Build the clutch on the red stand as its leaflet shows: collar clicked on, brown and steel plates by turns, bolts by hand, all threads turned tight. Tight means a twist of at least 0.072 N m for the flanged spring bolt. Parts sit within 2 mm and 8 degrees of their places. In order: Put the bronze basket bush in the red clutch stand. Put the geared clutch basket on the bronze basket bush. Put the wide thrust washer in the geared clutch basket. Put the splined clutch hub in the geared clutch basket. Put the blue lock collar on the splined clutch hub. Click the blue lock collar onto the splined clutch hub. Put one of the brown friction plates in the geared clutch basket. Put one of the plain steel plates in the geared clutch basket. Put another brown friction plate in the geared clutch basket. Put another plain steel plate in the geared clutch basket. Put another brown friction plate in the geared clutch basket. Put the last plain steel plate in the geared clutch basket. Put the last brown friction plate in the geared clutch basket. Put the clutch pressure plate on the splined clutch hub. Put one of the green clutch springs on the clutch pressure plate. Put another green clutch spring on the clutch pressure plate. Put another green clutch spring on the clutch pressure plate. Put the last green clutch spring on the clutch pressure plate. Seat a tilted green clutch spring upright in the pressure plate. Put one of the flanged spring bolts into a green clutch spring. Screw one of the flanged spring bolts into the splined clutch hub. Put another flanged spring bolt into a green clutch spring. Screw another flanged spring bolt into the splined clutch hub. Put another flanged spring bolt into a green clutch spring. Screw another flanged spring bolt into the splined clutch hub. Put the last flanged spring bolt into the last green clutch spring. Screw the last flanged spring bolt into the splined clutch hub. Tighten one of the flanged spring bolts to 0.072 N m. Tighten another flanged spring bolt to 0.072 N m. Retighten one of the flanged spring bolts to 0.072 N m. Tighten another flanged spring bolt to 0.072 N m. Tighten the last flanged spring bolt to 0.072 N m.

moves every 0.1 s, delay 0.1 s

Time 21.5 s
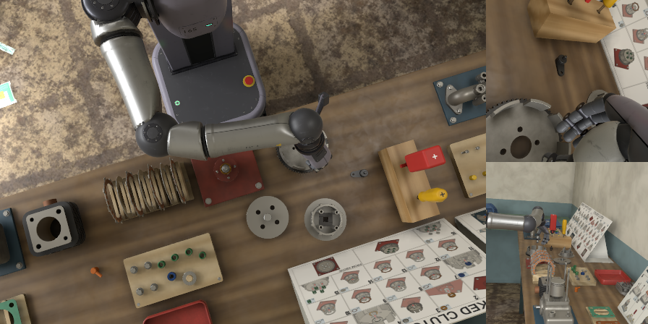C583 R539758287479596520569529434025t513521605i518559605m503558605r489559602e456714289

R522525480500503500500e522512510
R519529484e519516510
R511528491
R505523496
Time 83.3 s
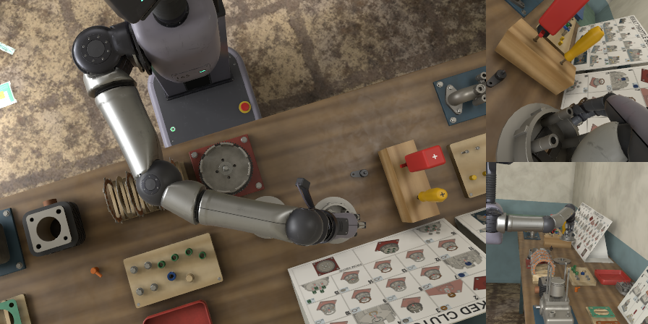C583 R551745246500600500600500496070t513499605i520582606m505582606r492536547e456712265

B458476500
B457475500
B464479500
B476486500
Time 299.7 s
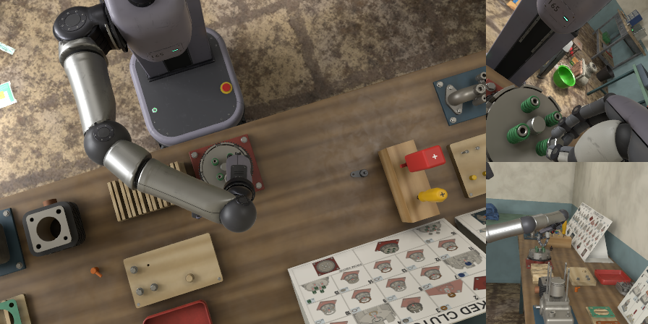C583 R494749273500600500501500600006t512530605i519548605m505550605r492536549e432711284

Rt499510497i500498500r500500498e499515495
Rm500493497e499518495
R500501501500507501500e494518494
R500501501499528501500
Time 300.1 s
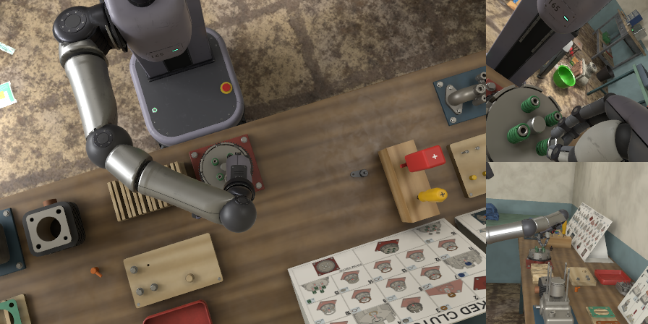C583 R494749273500600500501500600006t512530605i520548605m505550605r492536548e432714282

R500501500500549500500t502510497i499498499m500494498r500501499
R499501500500564500500e437499490
R499501501501569500500
R499501501501571500500
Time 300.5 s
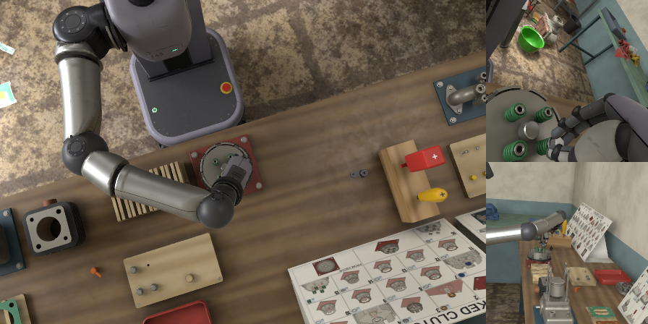C583 R494749273499600499554501584006t512531605i519548605m505551606r492536547e419716279

R499501501500571499500e446478509
R499501501500569499500
R500501501500567498500
R500501501501565498500
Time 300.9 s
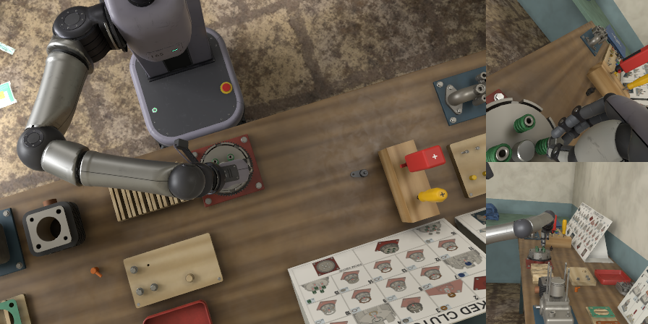C583 R494749273498600499599502517006t512531605i519548605m505551606r492537547e401709281

R500501502501563498500
R500501501501563499500
R500501501500563500500e533448534
R500501500500566500500
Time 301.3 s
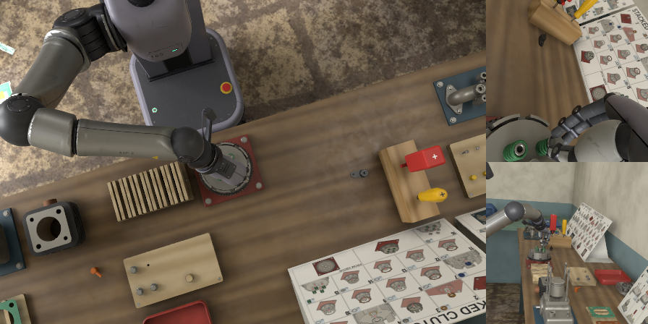C583 R494749273500600501583501445006t513531605i519549605m505551606r492537547e400690290

R499501500499568500500
R499501500499570500500t500509497i500496499
R499501500499571500500
R499501500499572500500e563498523
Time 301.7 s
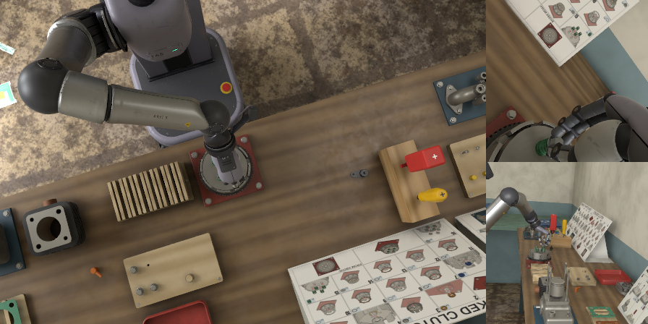C583 R494749273500600501519501402006t513531605i520548605m505551606r492537547e416677302

R499501500499572500500e559511513
R499501500500571501500e554520505
R499501500500571501500t499509497i499498499
R500501501500558501500t500505499i500499500m500498499e538525499
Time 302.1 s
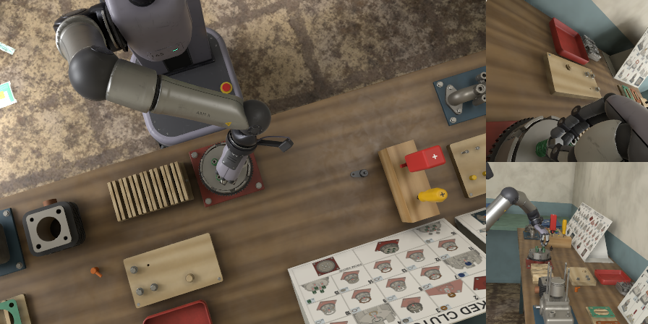C583 R494749273501600501439501421006t513530605i520547605m505550606r492537547e436678308

R500501502500538501500t500501500i500501500m500501500
R500501501500505500500t500499500i500502500m500502500
R500501501500471500500t500497500i500504500m500504500e483487501
R499500501500446500500t501496499i500505500m500505500
